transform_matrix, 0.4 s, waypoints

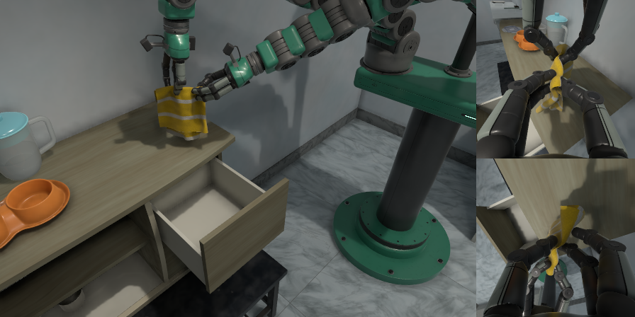R 821 -445 985, 14 -5 -99, -35 -94 0, 8, tips 0 -5 144, 12 32 146, -12 8 148. L 772 -413 969, 78 -51 -36, -54 -84 2, 0, tips 0 8 146, 12 -7 147, -12 -7 147. Camera 1279 232 1407, -55 -55 -64, -70 72 -2
right matrix: 0.929 -0.345 0.136 0.821 -0.342 -0.938 -0.047 -0.445 0.144 -0.003 -0.990 0.985; gripper: 0.008; thumb: 0.000 -0.005 0.144; index: 0.012 0.032 0.146; middle: -0.012 0.008 0.148
left matrix: 0.317 -0.537 0.782 0.772 -0.181 -0.844 -0.506 -0.413 0.931 0.018 -0.365 0.969; gripper: 0.000; thumb: 0.000 0.008 0.146; index: 0.012 -0.007 0.147; middle: -0.012 -0.007 0.147

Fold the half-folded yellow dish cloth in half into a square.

right matrix: 0.959 -0.249 0.139 0.822 -0.245 -0.969 -0.044 -0.443 0.145 0.008 -0.989 0.984; gripper: 0.000; thumb: 0.000 0.003 0.140; middle: -0.012 -0.005 0.143
left matrix: 0.377 -0.578 0.724 0.774 -0.233 -0.815 -0.531 -0.412 0.897 0.032 -0.441 0.974; thumb: 0.000 -0.012 0.136; index: 0.012 0.009 0.140; middle: -0.012 0.008 0.140
